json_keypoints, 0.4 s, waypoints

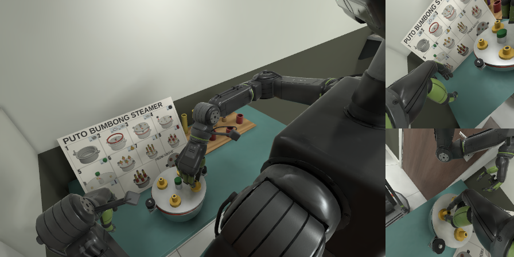R 316 116 945, 0 0 -100, -27 96 0, 1, tips 14 36 124, 16 60 126, 6 45 69, -10 41 62, -22 41 56. L 369 369 972, 0 0 -100, -93 36 0, 41, tips 15 -19 124, 23 -75 125, 6 -75 125, -10 -40 66, -22 -39 60. Base. Camera 11 356 1470, 61 -49 -62, -66 -75 -6
{"right": {"points": [316.3, 116.2, 1064.9, 319.1, 106.0, 944.9, 313.3, 126.4, 944.9], "thumb": [14.1, 36.2, 124.2], "index": [16.3, 59.9, 125.7], "middle": [6.2, 44.9, 69.3], "ring": [-9.7, 41.3, 62.4], "little": [-21.5, 40.6, 56.3]}, "left": {"points": [368.5, 369.1, 1092.0, 340.4, 380.0, 971.9, 397.0, 358.5, 972.0], "thumb": [15.1, -19.3, 124.0], "index": [23.4, -74.7, 125.3], "middle": [6.5, -75.0, 125.0], "ring": [-9.7, -40.0, 66.5], "little": [-21.5, -39.4, 60.0]}, "base": [0.0, 0.0, 0.000]}

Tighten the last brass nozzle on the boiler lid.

{"right": {"points": [316.7, 115.7, 1064.9, 321.0, 100.4, 944.9, 312.4, 130.8, 944.9], "thumb": [13.5, 29.0, 124.3], "index": [17.4, 66.2, 125.8], "middle": [6.2, 44.9, 68.4], "ring": [-9.7, 41.3, 62.5], "little": [-21.4, 40.6, 56.3]}, "left": {"points": [368.6, 368.7, 1092.0, 340.4, 379.8, 972.0, 397.2, 358.2, 972.1], "thumb": [15.2, -19.1, 124.1], "index": [23.4, -73.9, 124.8], "middle": [6.0, -75.0, 125.1], "ring": [-9.7, -40.5, 66.1], "little": [-21.4, -38.9, 59.7]}, "base": [0.1, -0.2, -0.001]}
